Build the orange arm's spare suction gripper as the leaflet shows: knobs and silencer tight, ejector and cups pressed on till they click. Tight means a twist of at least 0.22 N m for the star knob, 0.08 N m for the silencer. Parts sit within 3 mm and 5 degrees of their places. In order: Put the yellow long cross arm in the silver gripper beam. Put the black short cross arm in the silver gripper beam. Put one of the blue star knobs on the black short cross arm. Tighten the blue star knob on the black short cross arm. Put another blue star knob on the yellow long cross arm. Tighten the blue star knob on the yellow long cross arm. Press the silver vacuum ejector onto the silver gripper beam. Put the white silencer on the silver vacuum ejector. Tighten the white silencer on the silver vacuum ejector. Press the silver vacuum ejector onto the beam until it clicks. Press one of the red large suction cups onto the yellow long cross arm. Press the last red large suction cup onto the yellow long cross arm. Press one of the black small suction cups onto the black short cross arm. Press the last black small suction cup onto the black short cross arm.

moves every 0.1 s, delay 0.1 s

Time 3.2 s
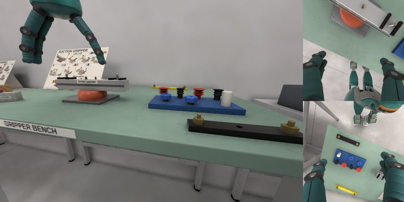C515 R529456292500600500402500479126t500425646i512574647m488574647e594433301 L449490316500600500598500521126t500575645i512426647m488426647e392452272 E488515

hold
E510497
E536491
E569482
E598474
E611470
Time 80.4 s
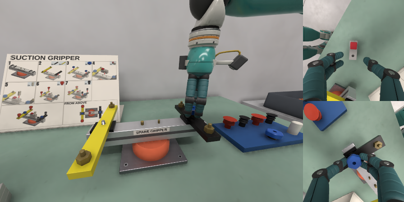C520 R532531315500600499447500415027t500478645i512522646m488522647e605468306 L435534274499600500432500574048t500533646i512468647m488468647e383471220 E476520

R500500500500547500500
R500500500501547500500
R500500501500547500500
R500500501500547500500
R500500501500547500500
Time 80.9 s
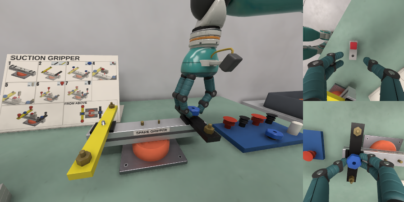C520 R532531315500600499403500477027t500477645i512521646m488522647e606468306 L435534274499600500432500574048t500533646i512468647m488468647e383471220 E476520

R500500501500547500500e500497500
R500500501500547500500
R500500501500547500500
R500500501500547500500
R499500501500547500500
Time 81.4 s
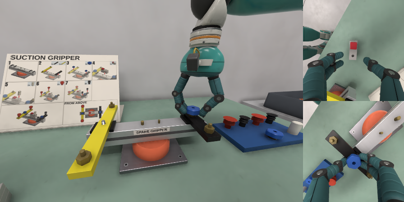C520 R532531315500600499425500567027t500477646i512521646m488522647e606467306 L435534274499600500432500574048t500533646i512468647m488468647e383471220 E476520

R499500501500547500500
R499500501500547500500e499496500
R499500500500547500500t500511496i500493498m500492498
R500500500500547500500
R500501500500547500500
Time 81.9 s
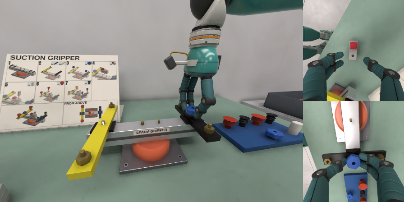C520 R531531315500600500503500600027t500477645i512521646m488521647e605466306 L435534274499600500432500574048t500533646i512468647m488468647e383471220 E476520

R499501500500547500500t500508497i500496499m500494498
R499500500500547500500
R499500500500542500500
R500501500500533500500i500495499
R500500500500520500500e499496500
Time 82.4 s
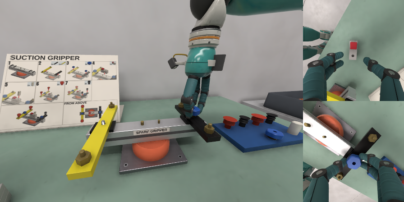C520 R531531315500600500569500572028t500477645i512521646m488522647e605466306 L435534274499600500432500574048t500533646i512468647m488468647e383471220 E476520

R500500500500509500500
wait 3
Rt500504499i500497499m500497499
Rt500501500i500499500m500499500
Rt500498500i500502500m500501500
Rt500497500i500503500m500503500
Rt500496500i500504500m500504500
Rt500496500i500505500m500505500
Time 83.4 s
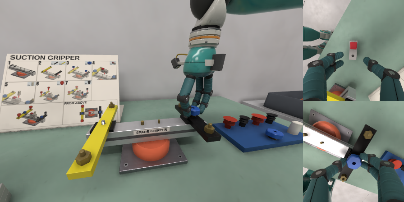C520 R531531315500600500578500563032t500475645i512523647m488524647e605465306 L435534274499600500432500574048t500533646i512468647m488468647e383471220 E476520

hold
Rt500498500
hold
hold
R500500500500494500500
R500500500500483500500
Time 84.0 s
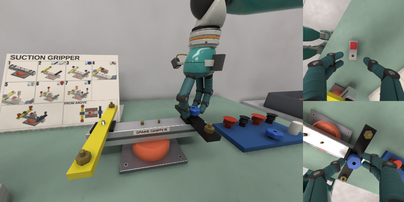C520 R531531315500600500578500563041t500471645i512528647m488529647e605465306 L435534274499600500432500574048t500533646i512468647m488468647e383471220 E476520

R500500500500470500500
R501500500500457500500
R501500500500449500500
R501500500500447500500
R500500500500446500500
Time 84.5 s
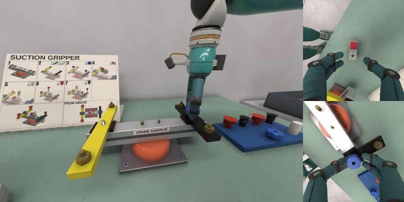C520 R531531315500600500526500597041t500471645i512528647m488529647e606466306 L435534274499600500432500574048t500533646i512468647m488468647e383471220 E476520

R500500500500445500500e500498500
R500500500500446500500
R500500500500446500500
R501500500500445500500
R501500501500446500500
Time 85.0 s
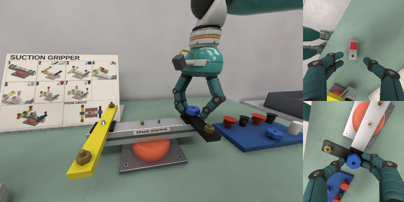C520 R532531315500600500432500574041t500471645i512528647m488529647e606467306 L435534274499600500432500574048t500533646i512468647m488468647e383471220 E476520

R500500501500446500500
R500500501500447500500e499499500
R500500501500446500500
R500500501500446500500
R500501500500445500500
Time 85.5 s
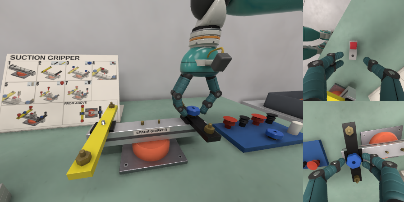C520 R532531315500600500404500472041t500471645i512528647m488529647e606468306 L435534274499600500432500574048t500533646i512468647m488468647e383471220 E476520

R500500500500446500500
R499500500500446500500e499499501
R499500500500446500500
R500500500500447500500
R500500500500446500500
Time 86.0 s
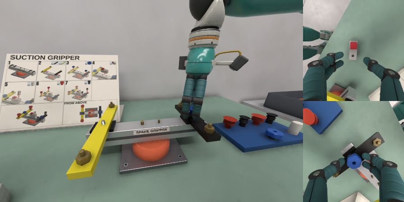C520 R531531315500600500462500407041t500471645i512528647m488529647e605468306 L435534274499600500432500574048t500533646i512468647m488468647e383471220 E476520

R500500500500445500500
R499500501500446500500e500498500
R499500500500446500500
R499500500500446500500
R500501499500452500500
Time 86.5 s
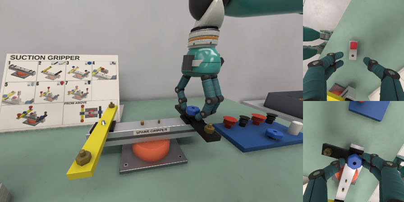C520 R531531315501600500558500419041t500471645i512528647m488529647e605468307 L435534274499600500432500574048t500533646i512468647m488468647e383471220 E476520

R500500499500463501500
R500500499500476501500
R500500500500489500500
hold
hold
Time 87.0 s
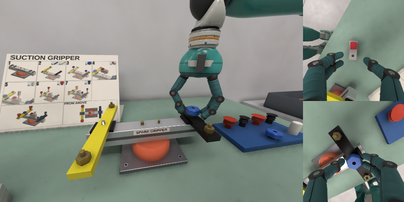C520 R531531315500600500593500465041t500471645i512528647m488529647e605469306 L435534274499600500432500574048t500533646i512468647m488468647e383471220 E476520

hold
Rt500505500i500495500m500494500
hold
Ri500495500
Rt500505500i500495500m500494500
Ri500495500m500494500
Rt500500501i500499500m500499500
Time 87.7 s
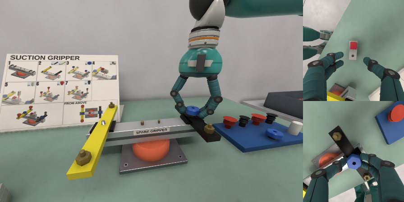C520 R531531315500600500593500464030t500476645i512523647m488523647e605469307 L435534274499600500432500574048t500533646i512468647m488468647e383471220 E476520

Rt500504499i500497499m500496499
Rt500508497i500494498m500493497
Rt500511496i500492497m500491497
hold
Rt500511496i500491497m500490497
Ri500491498
R500500500500505500500
R500499500500514500500
R500499501500526500500
R500500501500538500500e500496500
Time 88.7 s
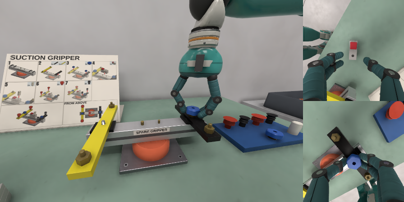C520 R531531315500600500590500456027t500477645i512521647m488522647e605469306 L435534274499600500432500574048t500533646i512468647m488468647e383471220 E476520

R500500501501544500500
R500500501501546500500
R500500501500547500500
R500500501500547500500
R500499501500547500500
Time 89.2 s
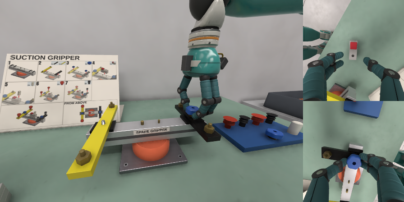C520 R531531315500600500531500405027t500478645i512521647m488522647e605468307 L435534274499600500432500574048t500533646i512468647m488468647e383471220 E476520

R500499500500547500500
R500500500500547500500e501496499
R500500500500547500500
R500500500500547500500
R500500500500547500500
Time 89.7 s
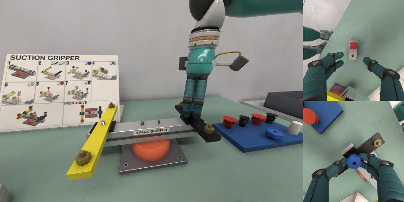C520 R531531315500600500447500415027t500478645i512522647m488522647e605468306 L435534274499600500432499574048t500533646i512468647m488468647e383471220 E476520

R500500501500547500500
R500500501500546500500
R500500501501547500500
R500499501501547500500e500496500
R500499501500547500500
